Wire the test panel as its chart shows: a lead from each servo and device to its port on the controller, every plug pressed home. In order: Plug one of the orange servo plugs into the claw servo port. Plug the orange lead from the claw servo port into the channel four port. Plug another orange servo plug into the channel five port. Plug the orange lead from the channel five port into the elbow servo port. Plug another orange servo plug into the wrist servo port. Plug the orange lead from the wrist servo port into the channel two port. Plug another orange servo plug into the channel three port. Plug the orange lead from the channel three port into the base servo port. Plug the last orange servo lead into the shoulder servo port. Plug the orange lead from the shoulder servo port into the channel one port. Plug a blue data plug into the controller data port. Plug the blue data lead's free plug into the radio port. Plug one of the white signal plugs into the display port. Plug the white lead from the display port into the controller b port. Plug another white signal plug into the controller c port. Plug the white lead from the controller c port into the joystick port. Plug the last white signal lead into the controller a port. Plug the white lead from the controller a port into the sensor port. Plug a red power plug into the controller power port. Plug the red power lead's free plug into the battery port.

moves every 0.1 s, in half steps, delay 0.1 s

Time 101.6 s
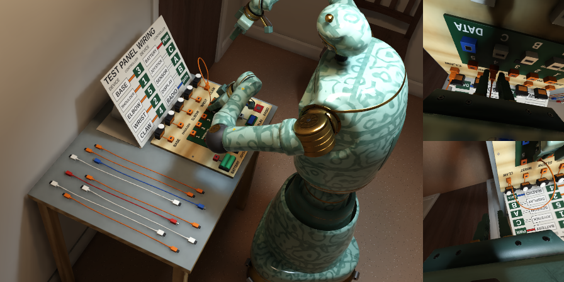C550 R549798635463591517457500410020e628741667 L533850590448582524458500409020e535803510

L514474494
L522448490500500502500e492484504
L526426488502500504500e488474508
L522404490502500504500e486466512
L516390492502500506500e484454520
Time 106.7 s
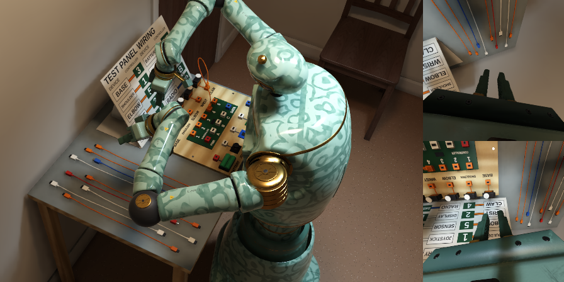C550 R487809549494600502474500404020e526737608 L458808503432571516436453439020e485779424

R541536407487508462500 L421534429442562521500
R541538407487508462500 L429534447438564521500
R543538405487508462500 L436534469436566523500
R543540403485508462500 L440536487432568525500
R545540401483508462500 L444538497430568527500
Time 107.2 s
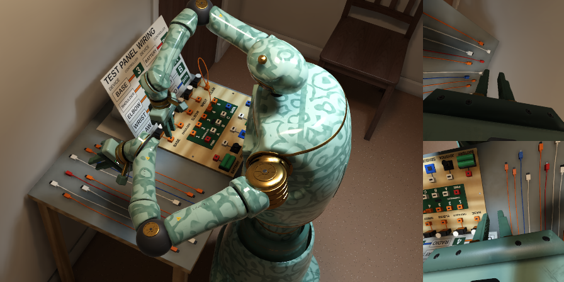C550 R498819524528596491467501406020e512745591 L437817487428567519435426515020e491779406

R543542403483510462500 L448538503430568527500
R543546407483510464500e477590446 L450538509428568527500e488480520
R539558421485508466500e489612456 L454538519428566529500e482478532
R533572438485506466500e503632464 L460538529428564531500
R525588462484502470500e516636470 L467536542432560529500
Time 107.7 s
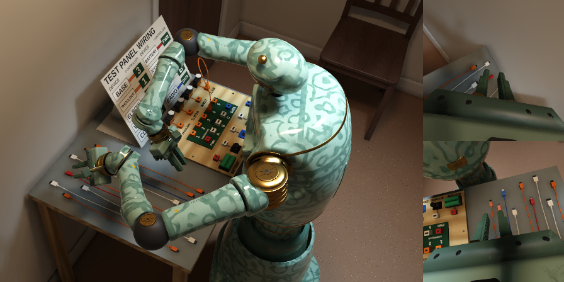C550 R509831499558578475460501408020e505767576 L423828488425562524486450585020e489775410

R518592480486502476500e530628474 L473530548438554527500
R514576490490502482500e530602478 L483522540452542521500
R510550496494500488500e522560484 L492512526470526514500
R504526500 L496504514486514508500
hold
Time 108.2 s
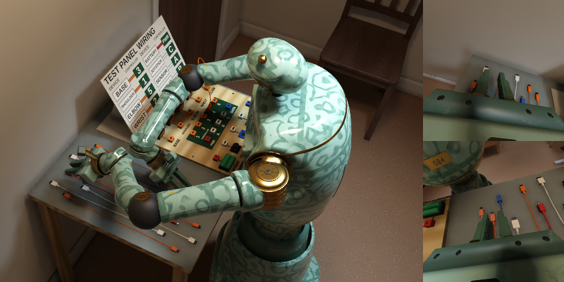C550 R513850492573560467459500409020e511795568 L417836498423558528532498595020e485773422

L502498502500500500500
hold
hold
R512502502500496500500
R522504504500490500500
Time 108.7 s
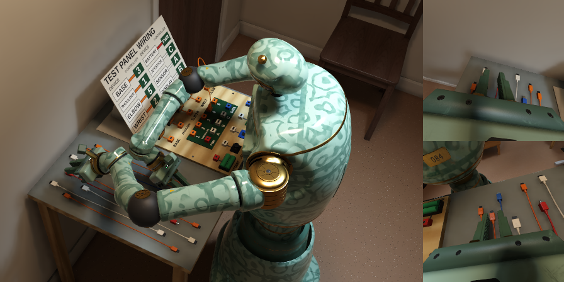C550 R513851493573560467459500409020e511796568 L416836498423557528534500594020e484773423

R518506504
R508506502
R502510500
R502512500
R502512500
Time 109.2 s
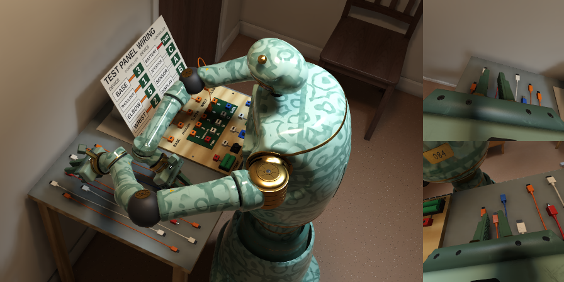C550 R516853493574560470463500407020e511797568 L416836498423557528534500594020e484773423

R500512500
R500510500
R500508500
hold
hold
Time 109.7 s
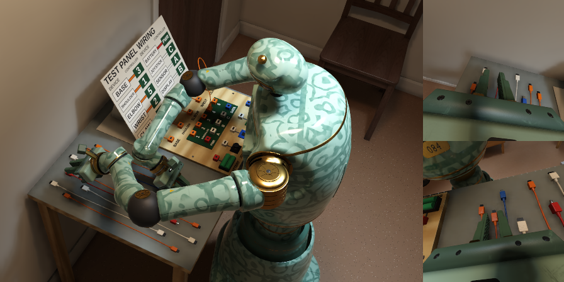C550 R516856493574560470463500407020e512799567 L416836498423557528534500594020e484773423

hold
R502502500502500502480
hold
R502502500500500500500
hold
hold
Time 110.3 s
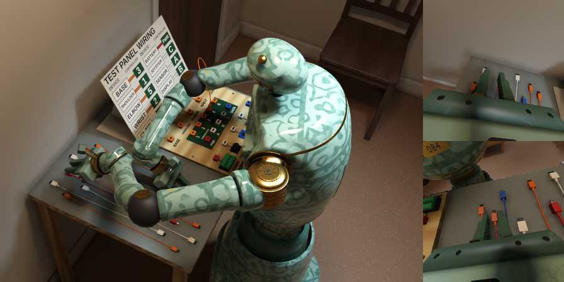C550 R516856493574560470463500407012e512798567 L416836498423557528534500594020e484773423

hold
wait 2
R500498500504500506500 L502498504
R500494500506500514500 L504498508
R500488500510500526500 L508500514
R500482500513500536500 L510500520
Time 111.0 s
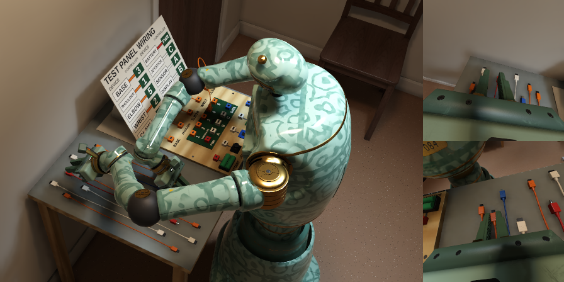C550 R516856493570566472463500407012e511797568 L417836500423557528534500594020e484773423

R500478498515500540500 L514504532500502500500
R500478498515500540500 L517510548
R500480498513500538500 L521520568500504500500
R500484500511500536500 L527528586500506500500
R500486500511498534500 L529532594500508502500
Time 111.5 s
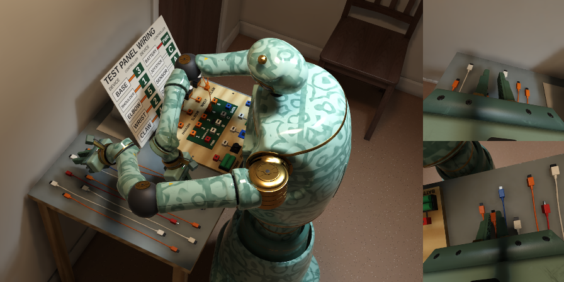C550 R516851493541590484463500407012e507784571 L421840513424558530536500593020e483776432

R500488500512498532500 L529534594500508502500
R502488500512500528500 L525540582500506500500
R502490500510500520500 L519544564500504500500
R500494498506500512500 L513540538500504500500
R500498498502500506500 L508530516
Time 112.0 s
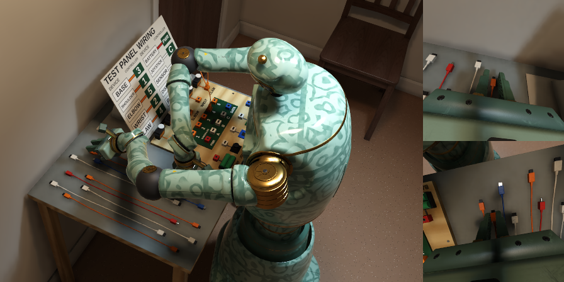C550 R516848493518598493463500407012e504774567 L428851534426558534541500591020e486785452

L502516504
hold
hold
hold
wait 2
L502500496
